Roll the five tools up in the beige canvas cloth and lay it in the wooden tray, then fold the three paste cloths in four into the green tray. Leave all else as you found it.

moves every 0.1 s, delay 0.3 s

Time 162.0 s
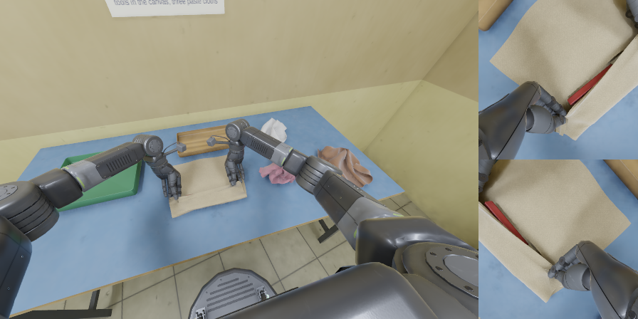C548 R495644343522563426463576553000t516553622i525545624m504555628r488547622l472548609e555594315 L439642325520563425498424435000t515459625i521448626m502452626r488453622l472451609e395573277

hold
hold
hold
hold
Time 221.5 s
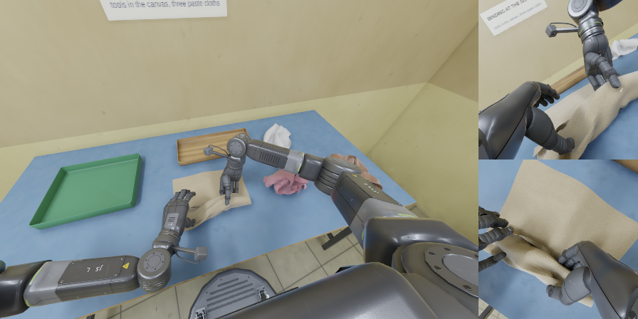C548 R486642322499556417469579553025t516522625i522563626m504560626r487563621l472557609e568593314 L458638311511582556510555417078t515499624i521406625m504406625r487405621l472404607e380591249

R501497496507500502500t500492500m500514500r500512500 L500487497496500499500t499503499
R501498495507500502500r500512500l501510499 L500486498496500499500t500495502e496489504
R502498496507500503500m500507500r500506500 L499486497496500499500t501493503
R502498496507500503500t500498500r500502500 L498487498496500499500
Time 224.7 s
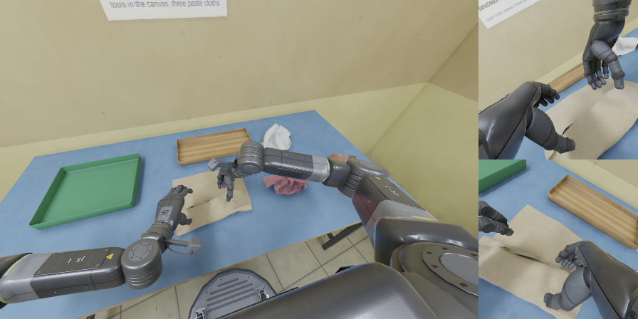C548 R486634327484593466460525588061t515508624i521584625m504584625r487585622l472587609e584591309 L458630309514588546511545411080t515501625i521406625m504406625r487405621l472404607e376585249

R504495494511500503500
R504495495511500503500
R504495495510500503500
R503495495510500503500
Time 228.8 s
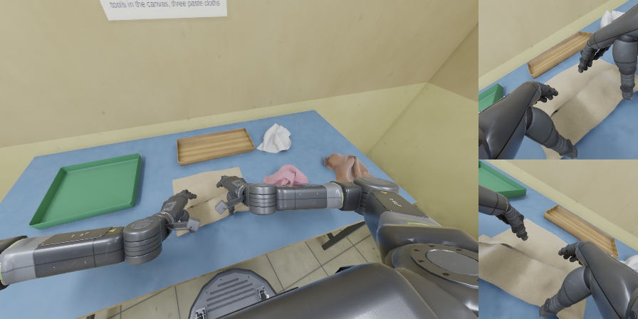C548 R486637322475597501459488590096t515489623i521605624m504605625r487606622l473601604e589598301 L460637306522596514514511402096t515511623i521395624m504395625r488394621l472397603e377580253

R500516500497500499500 L501516500497500499500e503503502
R501512500498500499500 L500512500498500499500
R501508500498500499500 L500508500498500499500
R500505500 L500505500
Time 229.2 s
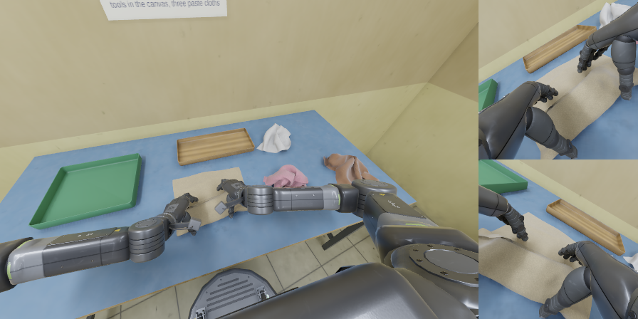C548 R486644322476597496459493591096t515489623i521605624m504605625r487606622l473601604e589600300 L460644306524597510514507401096t515511623i521395624m504395625r488394621l472397603e377582253

hold
hold
hold
R501499498t500506501i500494501m500497500r500498500l500496502 L500499500501500500500t500494501i500506501m500503500r500503500l500502501
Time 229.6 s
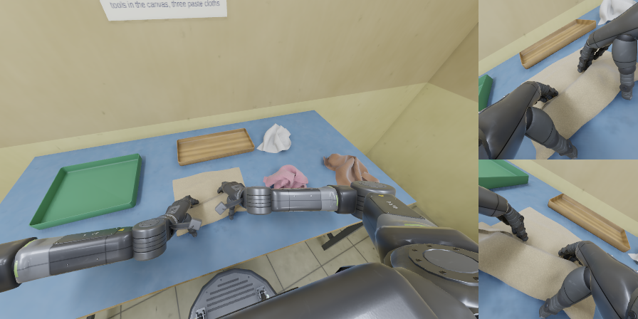C548 R486646323477597495459495591096t515489623i521605624m504605625r487606622l473601604e588601300 L460647306525597508514505401096t515511623i521395624m504395625r488394621l472397603e378583253

R501499497501500501500t500511501i500488501m500491500r500492500l500492504 L499499501t500488501i500512501m500508500r500509500l500506503
R501499497t500514501i500486501m500487501r500489500l500488505 L499499500501500501500t500485501i500514501m500512500r500512500l500508504
R501499498502500500500t500512500i500489500m500487500r500489500l500489503 L499499500501500501500t500488500i500512500m500512500r500512500
R501499498t500511500i500489500m500488500r500489500l500488501 L500499500t500489500i500511500m500512500r500512500l500506503
R501499497501500500500t500511500i500489500m500488500r500489500l500489500 L500499501501500500500t500488500i500511500m500512500r500512500l500508503
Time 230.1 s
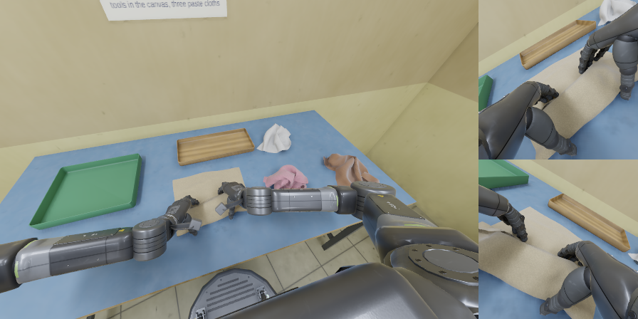C548 R486646322476597495459494591085t515497625i521596626m504599625r487601622l473594607e589601299 L460647306525597509514505401085t515503625i521404626m504400625r488400621l472400605e378583253

R500500497501500501500t500512500i500489500m500488500r500489500l500490499 L500499501502500500500t500487500i500511500m500512500r500512500l500509502
R501500498t500510500i500489500m500488500r500489500l500496500 Lt500489500i500511500m500512500r500512500l500511501
R501500498501500501500t500510500i500495500m500490500r500488500l500496500 L500500500501500500500t500491500i500505500m500512500r500511500l500512500
R501499498502500500500i500494500m500495500r500493500 L500500500501500501500t500498500i500506500m500505500r500505500l500511500
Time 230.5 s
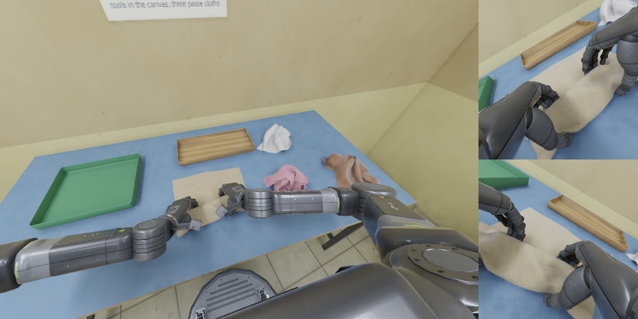C548 R486646321476597497459493591057t515510625i521582626m504584625r487587622l473579609e589601298 L460646307524597510514507401057t515488625i521418626m504415625r488415621l472409609e378583253

R500500498502500500500t500503500m500496500r500495500 L499500501t500497500i500505500m500500499r500504500l500505500
R500500498t500505499r500497500 L500500500501500500500t500496500m500498500l500504500
R500500498t500504499i500496499m500498499r500494500l500496500 L500500500501500500500
Rt500509499i500494499m500497499r500493500l500495500 Lt500495499m500502500r500504500l500505500
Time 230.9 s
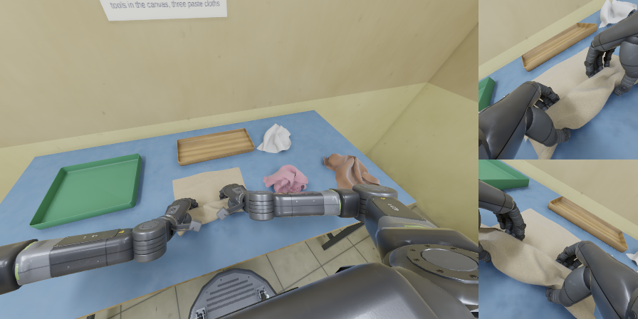C548 R486646321476597499459491591043t515517625i521575626m504575626r487575622l473574609e589602298 L460646307523597512514509401043t515482625i521424626m504425626r488426622l472424609e378583253

Rt501511499i500493499m500496499 Lt501490498i499507498m500505499r500505500l500505500
Rt500512498 Lt501489498i499508498m500505499
Rr500496499 Lt501490499r500501500
Lt501490498i500508499r500502499
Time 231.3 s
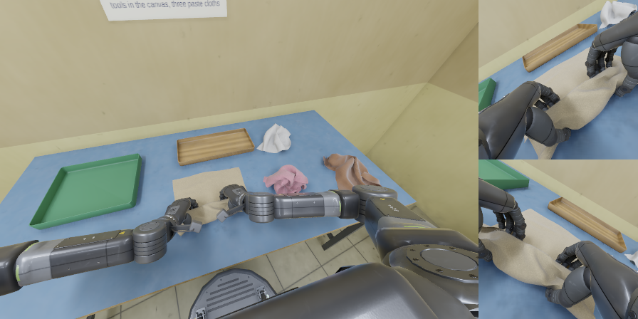C548 R486646320475597499459490591043t515516625i521574626m504573625r487572623l473570609e590602298 L459646307523596513514510402042t515482625i521425626m504425625r488429622l472428609e378584253

Rt500511499i500494499
Rt500508499i500496499m500498499 Lr500501500
Rt500507499r501497499
hold
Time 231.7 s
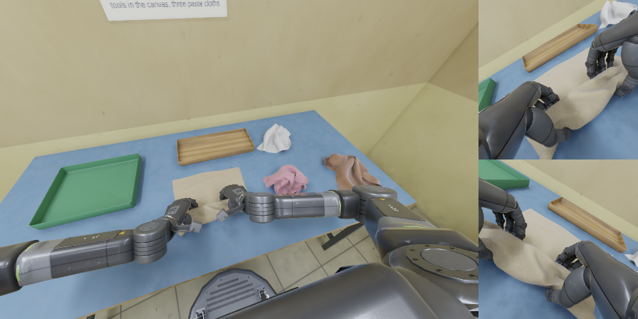C548 R486646320475597499459490591043t516515624i521573626m504573625r487571622l473569609e590602297 L459647307523596513514510402040t515481625i521425625m504427625r488431622l472431609e378584253

Rm500499500
Rt500509499r500498499
Rt500510499i500495499m500498500
hold
Rt500511499i500494499r500498500
Rt500512499
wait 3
Rm500497499
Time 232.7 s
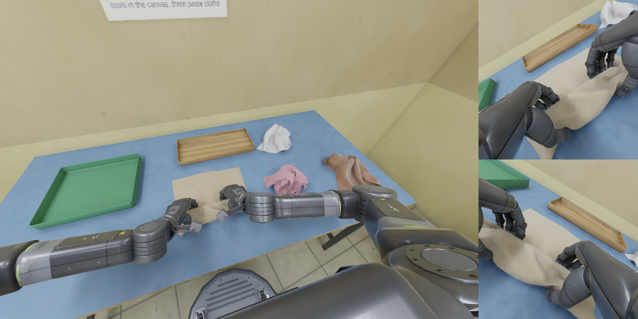C548 R486646320476597499459490591043t516515625i521573625m504573625r487571622l473569609e590602297 L459647307523596513514510402040t515481624i521425626m504427625r488430622l472431609e378584253

hold
R500500500499500500500 L500499500498500500500
R501499500497500499500 L500499501496500499500
R501498501494500498500 L500498502493500498500
R500497502491500498500t500511499m500498500 L499497503491500497500
R500497502489500497500t500508499i500496499e495490512 L499497503489500497500
R500496501488500497500m500499500 L499497503489500497500
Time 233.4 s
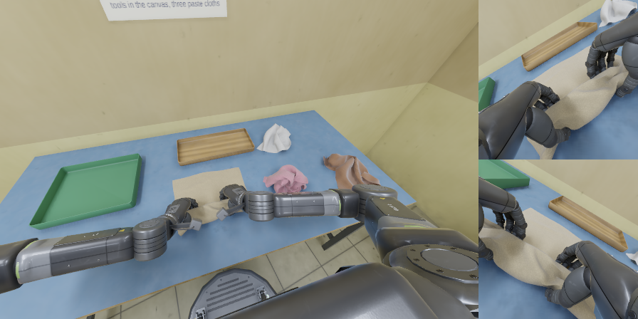C548 R487646320477597495458494591043t516515625i521573625m504573625r487571622l473569609e589601299 L459646307524597509514505401040t515481624i521425626m504427625r488430622l472431609e378582254

R500496501488500496500t500507499 L499497502488500497500r500502499
R499496501489500497500 L499496502488500496500e501485509
R499496502489500497500 L499497502488500496500e501485509
R499497502489500497500t500508499i499496500m500498499r500498499 L499497503489500497500r500501500
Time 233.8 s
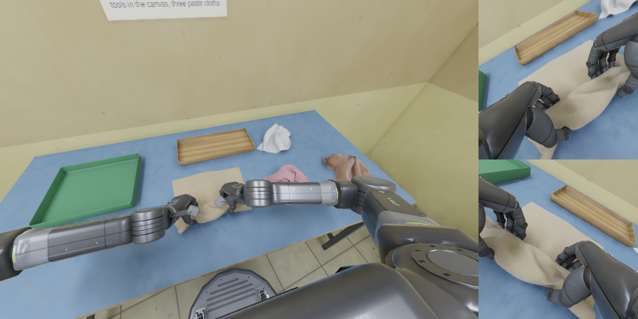C548 R487645320481596480459510590042t516516625i521573625m504573626r487570622l473569609e587598303 L459645308528596494514490402039t516481624i521426626m504427625r488430622l472431609e377578256

R499496502489500497500t500509499i499495500 L499497503489500497500
R499497502489500497500t500510499m500497499 L499496503489500497500
R499496503489500497500t500508499r500499500 L499496503489500497500
R500497503489500496500m500498500 L499497503489500497500
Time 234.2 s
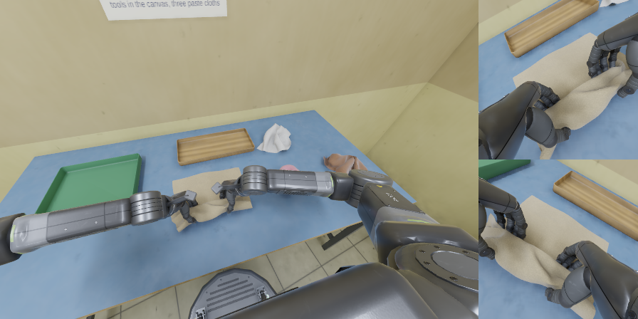C548 R487645320484593467459524588042t516516624i521573625m504573625r487570622l473569609e585596305 L459644308532593481514476404039t516481624i521426626m504427625r488430622l472431609e378574258

R500497502490500497500 L499497503490500497500
R500498501491500497500t500509499 L499497503491500497500
R499498501493500498500t500510499i500494499m500497499 L499497502493500498500
R499497501495500498500t500511499l500499500 L500498500495500499500
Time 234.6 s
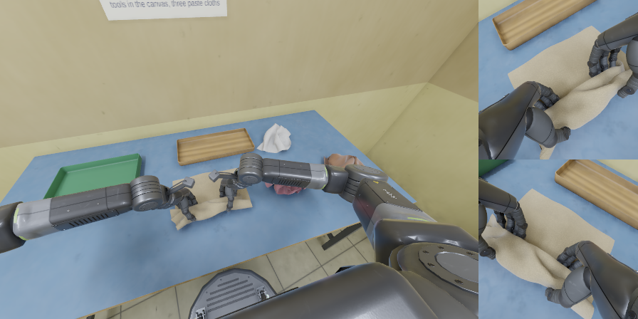C548 R486644321488587452461540583042t516516624i521573626m504573626r487570622l473569609e582594308 L459643309537586466512459410039t516481624i521427626m504427625r488430622l472431609e379570262

R499497500497500499500i500493499m500496499 L500498500497500499500
hold
Rt500512498
hold
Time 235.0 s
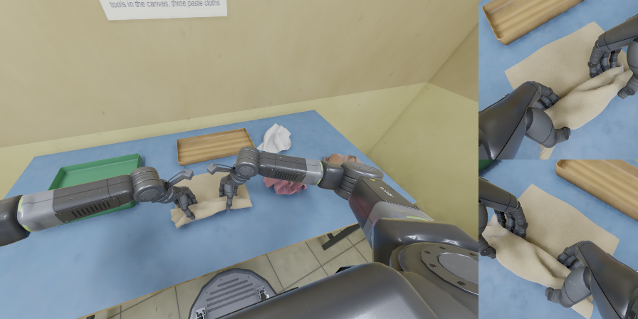C548 R486643321491583445462548579041t516517625i521573626m504573625r487570622l472568609e579593310 L459642309538583459511452413039t516481624i521427626m504427625r488430622l472431609e380569263

hold
hold
hold
R501499498
hold
